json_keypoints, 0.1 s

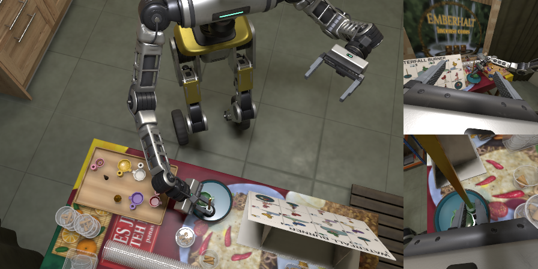R 586 -195 780, 44 60 -67, 81 -59 0, 20. L 398 200 1128, 52 -84 -13, -85 -51 -13, 110. Camera 821 -287 2070, -36 10 -93, 26 97 0
{"right": {"points": [533.1, -266.3, 860.7, 569.5, -182.7, 780.1, 602.0, -206.5, 780.2]}, "left": {"points": [335.2, 300.7, 1142.8, 342.8, 166.6, 1119.1, 453.4, 232.8, 1136.4]}}

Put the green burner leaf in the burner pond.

{"right": {"points": [532.4, -266.5, 859.8, 562.9, -178.8, 779.1, 606.8, -211.0, 779.1]}, "left": {"points": [335.3, 300.4, 1142.7, 343.0, 166.2, 1119.1, 453.5, 232.5, 1136.3]}}
